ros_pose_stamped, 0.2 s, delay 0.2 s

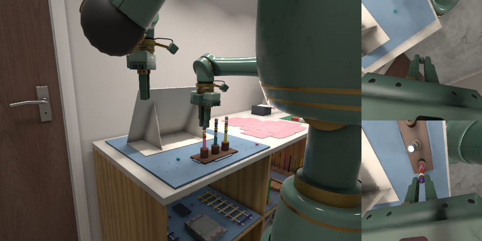R 418 5 951, 0 0 -100, -100 -8 0, 14. L 401 247 1074, 0 0 -100, -77 63 0, 12. Base. Camera -174 499 1142, 81 -53 -23, -55 -84 0
right_pose: {position: {x: 0.4178, y: 0.0047, z: 0.9510}, orientation: {x: -0.735, y: 0.678, z: 0.000, w: 0.000}}
right_gripper: {position: 0.0140}
left_pose: {position: {x: 0.4012, y: 0.2469, z: 1.0742}, orientation: {x: 0.429, y: -0.903, z: 0.000, w: 0.000}}
left_gripper: {position: 0.0123}
base: {forward: 0.0000, left: 0.0000, turn_left: 0.000}

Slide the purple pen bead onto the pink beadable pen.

right_pose: {position: {x: 0.4177, y: 0.0045, z: 0.9529}, orientation: {x: -0.735, y: 0.678, z: 0.000, w: 0.001}}
right_gripper: {position: 0.0260}
left_pose: {position: {x: 0.4011, y: 0.2467, z: 1.0743}, orientation: {x: 0.429, y: -0.903, z: 0.000, w: 0.000}}
left_gripper: {position: 0.0095}
base: {forward: 0.0001, left: -0.0002, turn_left: 0.000}
